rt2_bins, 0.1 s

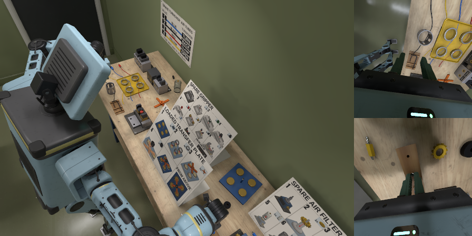R 305 -664 39, 1 0 -100, 97 -22 1, 8. L 401 325 172, 1 0 -100, 98 -21 1, 41. Base. Camera -39 -719 1170, 45 42 -79, 73 -68 6

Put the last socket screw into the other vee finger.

0 128 128 139 128 128 128 255 128 128 128 128 128 128 159 128 128 128
